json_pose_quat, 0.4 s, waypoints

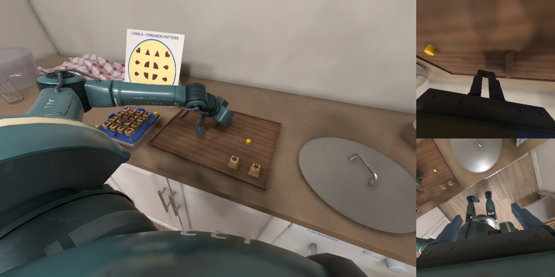R 323 -140 1361, 0 0 -100, 0 -100 0, 110. L 545 288 959, 68 -17 -71, 24 97 0, 15. Base. Head 37 44. Camera 95 49 1346, 57 43 -70, 60 -80 0
{"right": {"position": [0.323, -0.140, 1.361], "rotation": [0.001, -1.000, 0.000, 0.000], "gripper": 0.110}, "left": {"position": [0.545, 0.288, 0.959], "rotation": [0.375, 0.113, 0.919, -0.044], "gripper": 0.015}, "base": [0.000, 0.000, 0.000], "head": [0.641, 0.773]}

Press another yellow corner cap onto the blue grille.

{"left": {"position": [0.544, 0.284, 0.959], "rotation": [0.436, 0.134, 0.887, -0.063], "gripper": 0.008}}
